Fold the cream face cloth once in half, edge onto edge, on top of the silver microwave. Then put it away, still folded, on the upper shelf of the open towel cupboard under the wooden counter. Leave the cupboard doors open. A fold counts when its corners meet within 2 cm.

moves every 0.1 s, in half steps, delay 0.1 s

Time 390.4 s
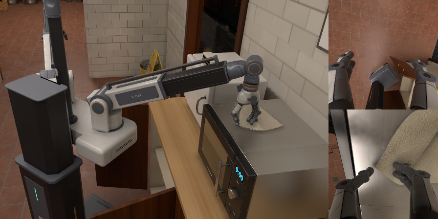C530 R595672526500600500594500533042t500470645i512529647m488529647e572619531 L333668756494598520596500528126t500574645i512427647m488427646e342619722

R498498501
R498498501
R498500501
R498504501
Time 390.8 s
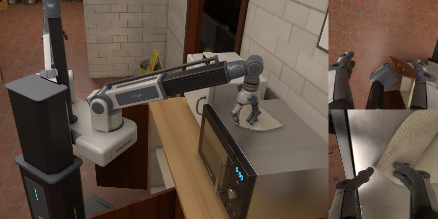C530 R595672526500600500594500533042t500470645i512529647m488529647e572619531 L333668756494598520596500528126t500574645i512427647m488427646e342619722

R498508501
R498508501
R500510500
R500512500
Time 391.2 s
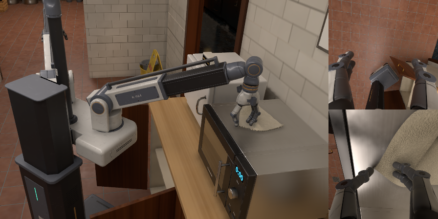C530 R594673526500600500594500533042t500470645i512529647m488529647e571621532 L333668756494598520596500528126t500574645i512427647m488427646e342619722

R500514500
R499498498
Ri500501501
hold
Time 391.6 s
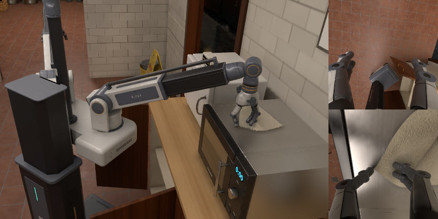C530 R595673526501600500594499533042t500470645i512529646m488529646e571621531 L333668756494598520596500528126t500574645i512427647m488427646e342619722

hold
R500500500
hold
hold
R500504500
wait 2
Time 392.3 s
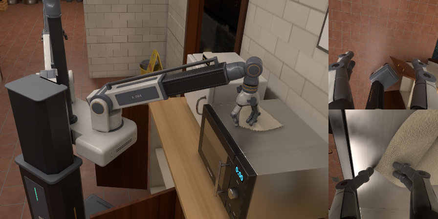C530 R595674526501600500594499533042t500470645i512529646m488529646e571621532 L333668756494598520596500528126t500574645i512427647m488427646e342619722

Rt500504500i500496500m500496500
Rt500505500i500495500
Rm500495500
R499504498t500505500i500495500m500496500
Rt500505500i500496500m500496500
